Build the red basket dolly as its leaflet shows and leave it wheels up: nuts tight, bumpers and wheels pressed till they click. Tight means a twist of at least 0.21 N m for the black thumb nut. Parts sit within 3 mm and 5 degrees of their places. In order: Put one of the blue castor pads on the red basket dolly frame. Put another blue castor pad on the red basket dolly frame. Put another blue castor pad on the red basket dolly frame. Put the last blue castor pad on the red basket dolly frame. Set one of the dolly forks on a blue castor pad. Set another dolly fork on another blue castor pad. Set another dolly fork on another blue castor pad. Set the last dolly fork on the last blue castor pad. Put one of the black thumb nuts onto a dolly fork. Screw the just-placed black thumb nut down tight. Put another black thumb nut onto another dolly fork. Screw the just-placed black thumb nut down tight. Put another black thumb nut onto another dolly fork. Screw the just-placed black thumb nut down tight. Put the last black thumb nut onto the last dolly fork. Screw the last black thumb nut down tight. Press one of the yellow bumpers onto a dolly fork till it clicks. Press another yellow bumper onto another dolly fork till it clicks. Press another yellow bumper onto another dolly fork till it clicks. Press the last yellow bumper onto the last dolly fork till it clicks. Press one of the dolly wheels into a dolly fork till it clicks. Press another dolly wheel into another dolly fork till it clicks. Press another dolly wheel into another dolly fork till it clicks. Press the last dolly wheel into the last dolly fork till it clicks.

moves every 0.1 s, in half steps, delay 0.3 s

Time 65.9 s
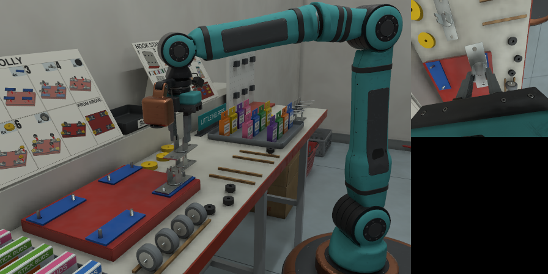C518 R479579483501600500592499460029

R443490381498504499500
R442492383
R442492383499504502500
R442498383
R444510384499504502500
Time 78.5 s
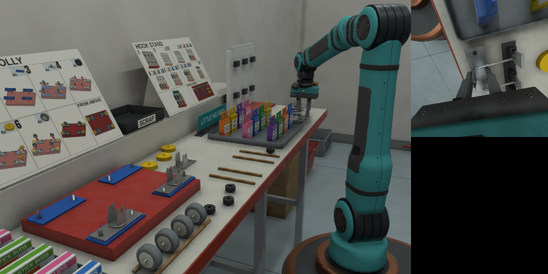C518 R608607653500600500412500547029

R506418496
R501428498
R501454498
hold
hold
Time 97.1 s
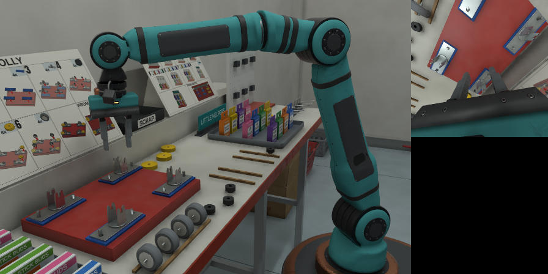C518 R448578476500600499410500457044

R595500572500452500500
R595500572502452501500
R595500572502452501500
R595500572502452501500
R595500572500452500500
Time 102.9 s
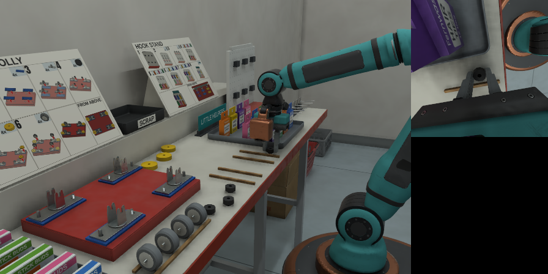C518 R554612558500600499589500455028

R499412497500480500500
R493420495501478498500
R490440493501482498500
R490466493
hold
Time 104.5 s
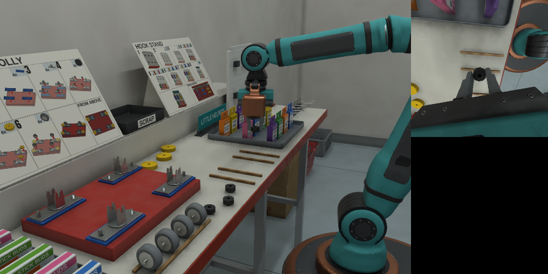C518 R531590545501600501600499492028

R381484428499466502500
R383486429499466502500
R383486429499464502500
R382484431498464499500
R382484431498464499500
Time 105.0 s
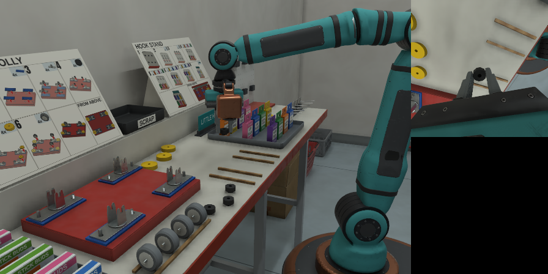C518 R508587531500600500599499515028

R382484431500466500500
R383484429499466502500
R383484429499466502500
R382484431499464502500
R384486431499464502500
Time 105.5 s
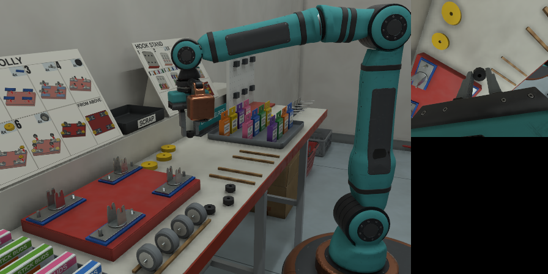C518 R482584516501600500591499541028

R384484431499464502500
R384484431499466502500
R384486431499466502500
R387496433500464500500
R394514438500460500500
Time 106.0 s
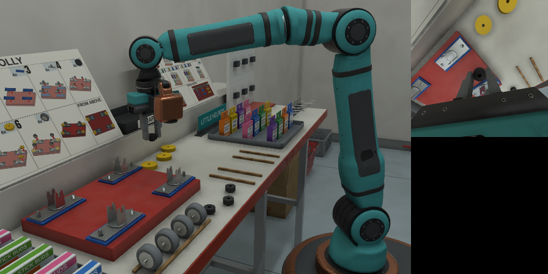C518 R456581500501600500577499563028

R423554455500460500500
R458588475499462502500
R488594493499470502500
R500576500499478502500
R502544501
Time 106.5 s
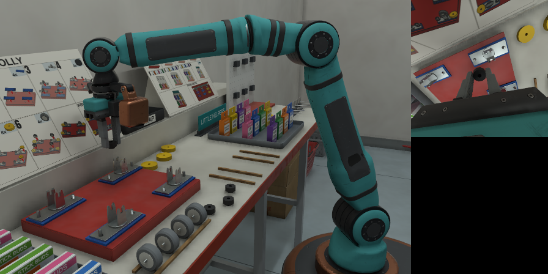C518 R433588487501600501554499584028

hold
hold
hold
hold
hold
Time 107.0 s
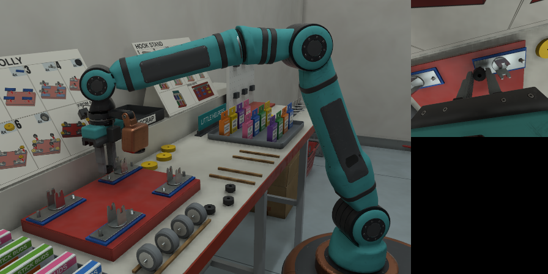C518 R433598487500600500546499589028

R504496502
hold
R504494502
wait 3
R503498503498500499500
R503502503
R503508503
R502514501
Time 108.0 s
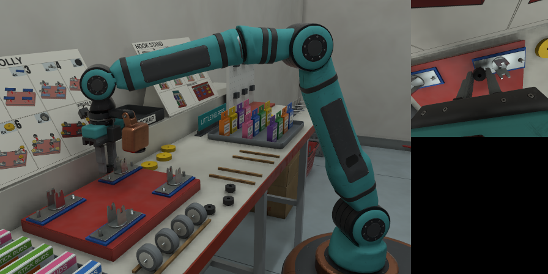C518 R433598487500600500546500589028

R502516501
R502514501
R504508502
hold
hold
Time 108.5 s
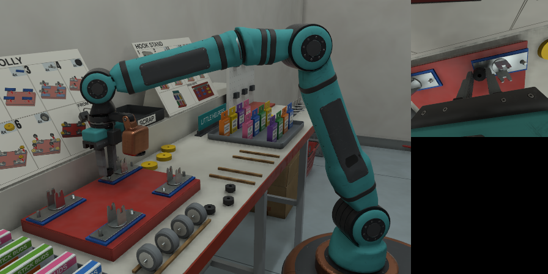C518 R433601487501600500546500589028

R504502502500544500500
R502502501500590500500
R502502501500626500500
R502502501500636500500
R504502502500638500500
R504502502500638500500
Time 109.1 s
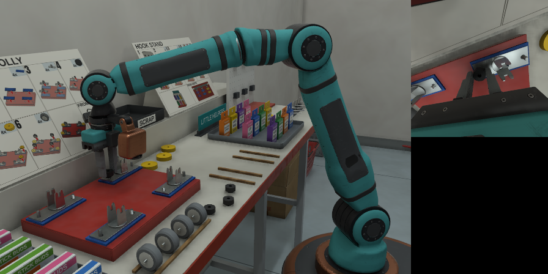C518 R433602487501600500571500571028

R504502502500638500500
R504502502500630500500
R504502502500592500500
R504502502500542500515
R504502502500472500508
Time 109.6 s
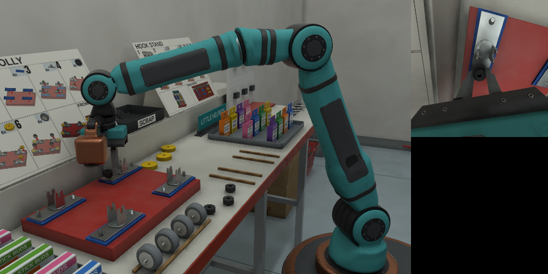C518 R433602487500600499594500467028

R502498501500414500500
R502496501500378500500
R502496501500366500500
R502496501499364502500
R502496501499362502500
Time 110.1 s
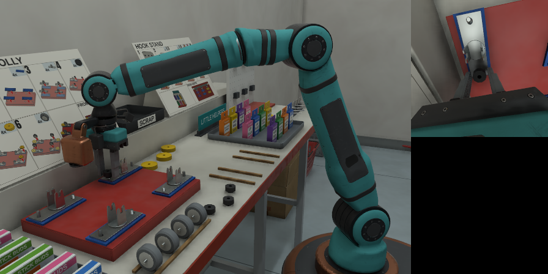C518 R433602487500600499599500487036

R502496501499362502500
R502496501500364500500
R502496501500364500500
R502496501500372500500
R504498502500408500500
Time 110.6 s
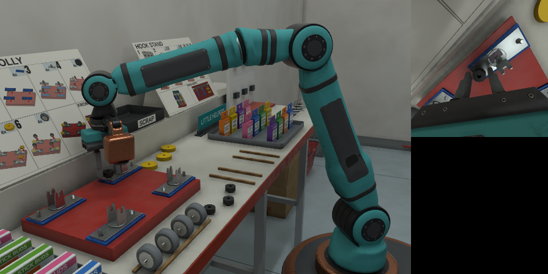C518 R433602487500600499562501578036

R504498502500458500481
R504498500500528500500
R503496499500586500500
R502496501500622500500
R502496501501634498500
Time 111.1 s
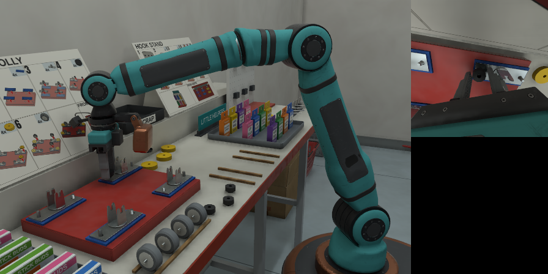C518 R433602487501600499508501600027

R501496503501636498500
R501496503500638500500
R501496503502638501500
R503496503503636499500
R503496503503636499500
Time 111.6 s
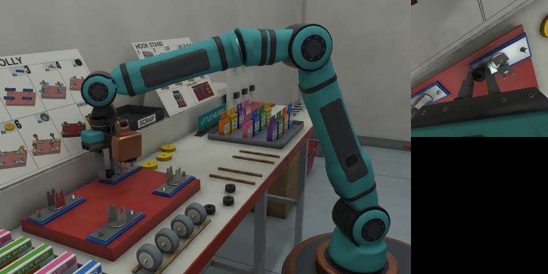C518 R433602487500600499583500556026

R503496503501628498500
R503496503501592498500
R503496503501542498514
R504496502500470500510
R504496502500414500500
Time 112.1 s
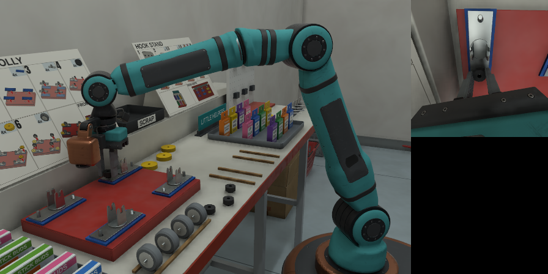C518 R433602487500600499591500459026

R503498499500376500500
R502496501500364500500
R502498501500362500500
R502496501500364500500
R504496502500364500500
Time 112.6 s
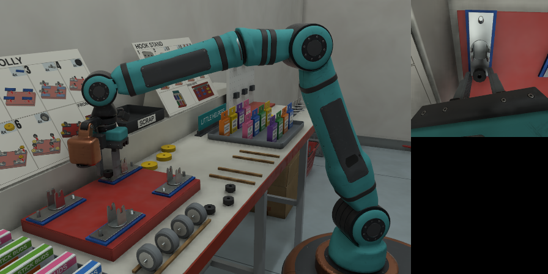C518 R433602487500600499600500498036

R503496499500364500500
R502498501500364500500
R502498501500372500500
R502498501500408500500
R504496502500456500481
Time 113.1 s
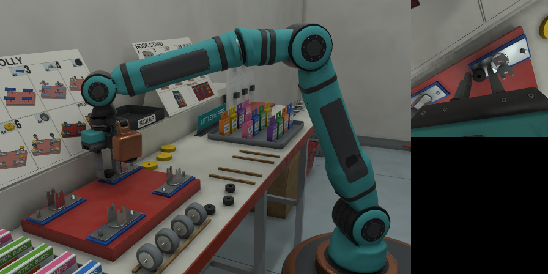C518 R433602487500600499544500590036

R504496500500528500500
R504496502500586500500
R504496502500624500500
R504496502500636500500
R504496502500638500500
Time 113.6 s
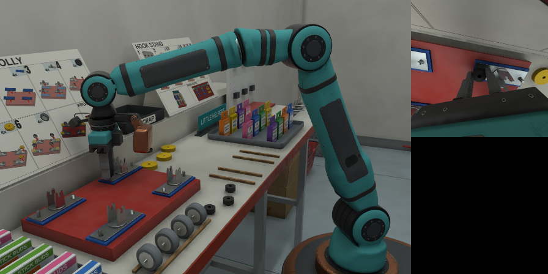C518 R433602487501600499525501597028

R504496502500638500500
R504496502500638500500
R504496502501640498500
R504496502501640498500
R504496502501632498500
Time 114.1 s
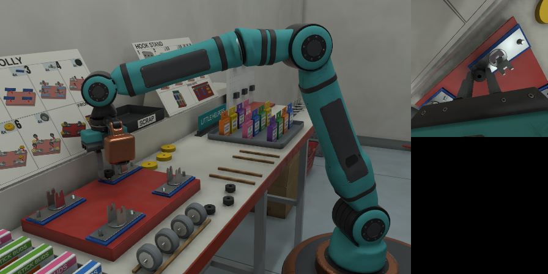C518 R433602487500600499592500539027

R504496502500592500500
R504496502500548500500
hold
hold
hold
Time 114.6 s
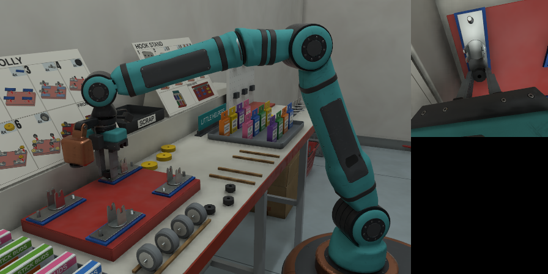C518 R433603487500600500587500451027

R504496502500456500514
R504496502500412500508
R504496502500376500500
R502498501500366500500
R502498501500364500500
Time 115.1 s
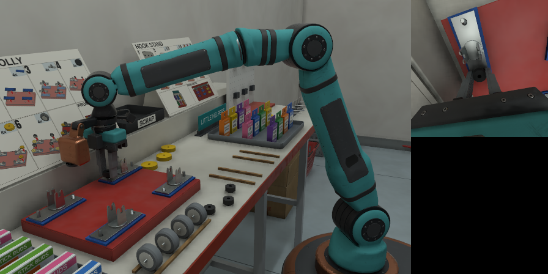C518 R433602487500600500592500461042

R502498501500364500500
R502496501500364500500
R502496501500364500500
R502496501500364500500
R502496501500370500500
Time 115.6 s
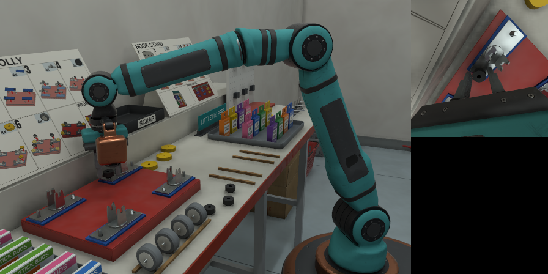C518 R433603487500600499576501565035

R502496501500406500500
R502496501500456500481
R503498499500528500500
R503498499500586500500
R504498502500624500500
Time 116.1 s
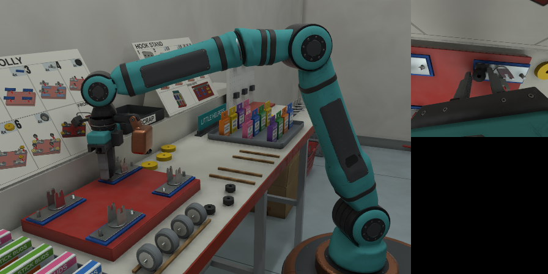C518 R433602487501600499506501600035

R504498502500636500500
R504498502501638498500
R504498502501636498500
R504498502501636498500
R504498502500636500500
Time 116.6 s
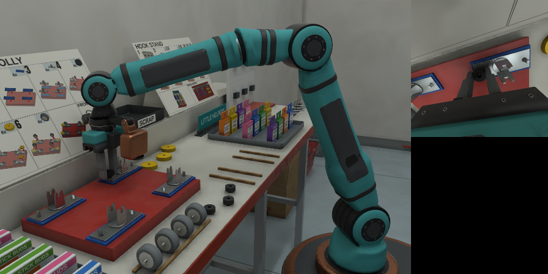C518 R433602487500600499569501573027

R504498502500636500500
R504498502500630500500
R504498502500592500500
R504498502500542500514
R504498502500470500509
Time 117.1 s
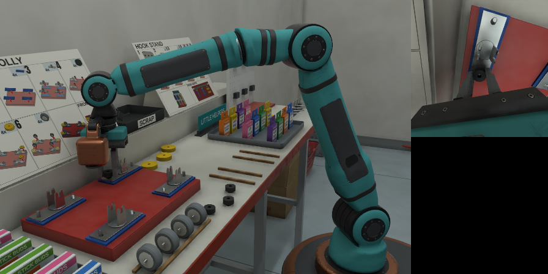C518 R433602487500600499598500479027

R502498501500412500500
R502496501500376500500
R502496501500364500500
R502496501500364500500
R502496501500364500500
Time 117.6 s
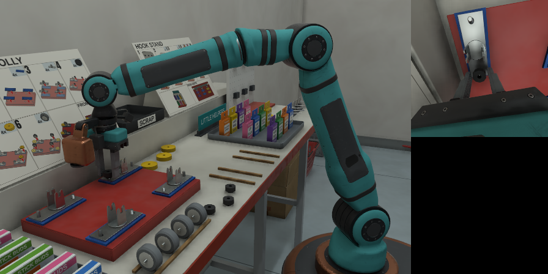C518 R433603487500600499598500480036

R502498501499364502500
R502496501499364502500
R504496502500364500500
R504496502500370500500
R502498501500406500500
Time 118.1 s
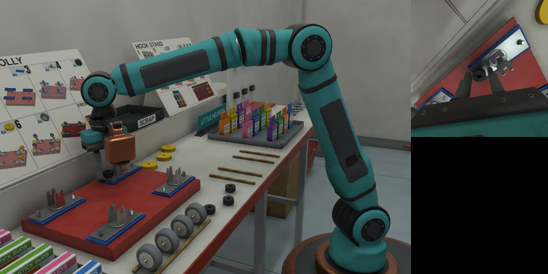C518 R433603487500600499568501573036

R502498501500456500481
R502496501500530500500
R502496501500586500500
R502496501500624500500
R502496501501636498500
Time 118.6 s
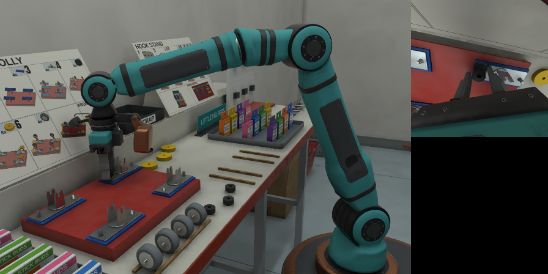C518 R433603487501600499504501600027

R504496502501638498500
R504496502501636498500
R504496502502636501500
R504496502501636498500
R504496502501636498500
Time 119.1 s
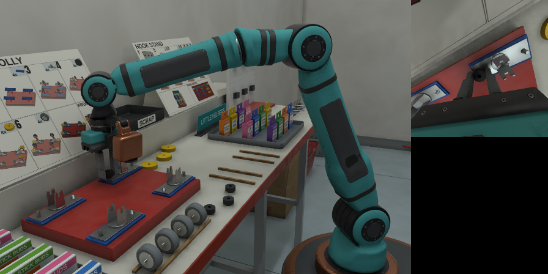C518 R433603487500600499587500549027

R504496502500630500500
R504496502500592500500
R504496502500542500515
R504496502500470500509
R504496502500412500500
